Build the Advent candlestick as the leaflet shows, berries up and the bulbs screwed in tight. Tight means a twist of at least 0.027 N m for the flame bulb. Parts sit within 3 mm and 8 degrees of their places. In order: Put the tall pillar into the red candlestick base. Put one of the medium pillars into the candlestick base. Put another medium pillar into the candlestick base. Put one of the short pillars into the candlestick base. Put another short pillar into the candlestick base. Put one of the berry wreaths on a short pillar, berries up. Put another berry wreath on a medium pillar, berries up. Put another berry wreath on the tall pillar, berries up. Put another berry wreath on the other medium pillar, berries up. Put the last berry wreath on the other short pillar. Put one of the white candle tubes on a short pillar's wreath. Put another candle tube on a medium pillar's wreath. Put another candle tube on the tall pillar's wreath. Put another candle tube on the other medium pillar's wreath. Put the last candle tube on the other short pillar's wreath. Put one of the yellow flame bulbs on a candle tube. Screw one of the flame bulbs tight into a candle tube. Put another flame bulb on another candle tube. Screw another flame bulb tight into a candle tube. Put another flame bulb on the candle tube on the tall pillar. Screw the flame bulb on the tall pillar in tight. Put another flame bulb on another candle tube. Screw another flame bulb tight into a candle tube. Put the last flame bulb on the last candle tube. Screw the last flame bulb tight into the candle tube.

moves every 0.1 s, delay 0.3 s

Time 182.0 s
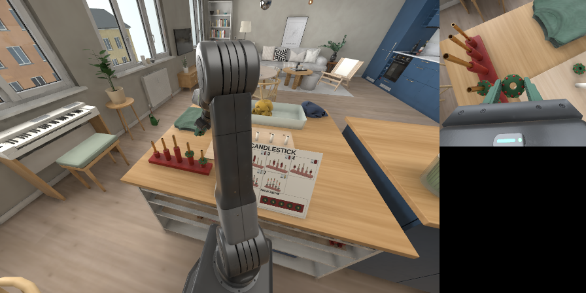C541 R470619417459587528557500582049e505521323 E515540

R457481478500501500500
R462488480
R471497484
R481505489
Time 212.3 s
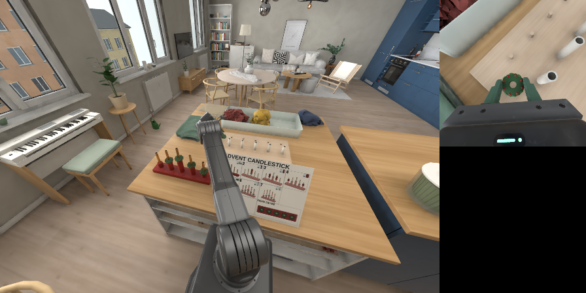C541 R507677487547583530554500416046e490596384 E515540

R463484472500496500500
R459483470499495501500
R457482468499495500500
R457482467500496500500
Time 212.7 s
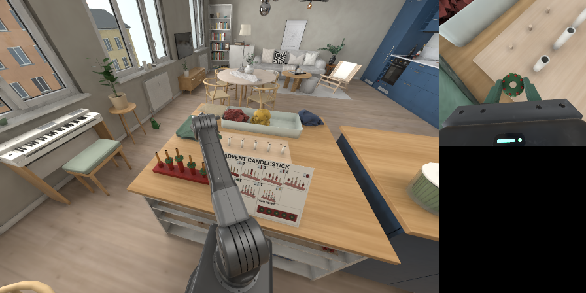C541 R497672479546583532557500418046e485587380 E515540

R458481467500496500500
R459482467500496500500
R459482468499496500500
R458482468499495501500
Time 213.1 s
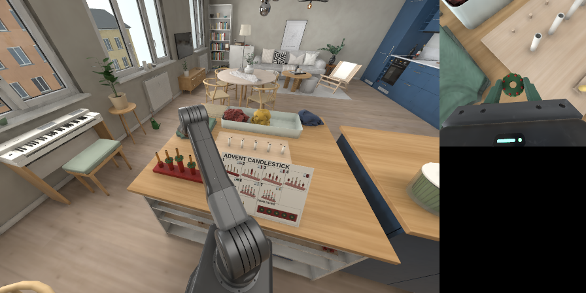C541 R478665466544583535563500422046e477572370 E515540

R458483468500495501500
R458483468500496500500
R458484469500496500500
R458484468500496500500
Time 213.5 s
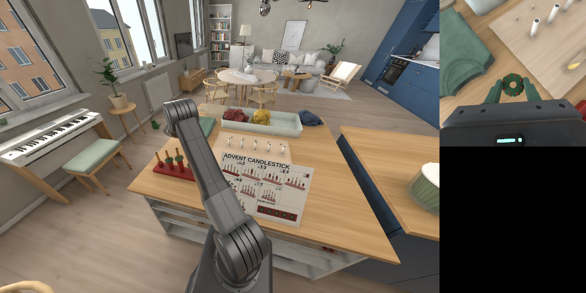C541 R461658452541583538568500427046e469562360 E515540

R458483467500495500500
R458483467500495500500
R459482468499496500500
R459482468499496500500
